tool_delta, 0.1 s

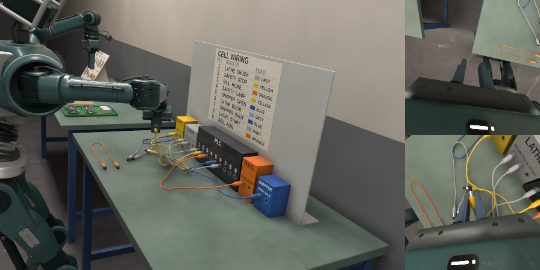R -141 444 1452, -5 87 49, 99 -1 13, 13. L -483 258 1716, 0 100 0, 47 0 -88, 28. Base. Camera 572, 3 29 96, 99 -11 0

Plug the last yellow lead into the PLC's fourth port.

R470535481484500529487 L500500500 B500500500
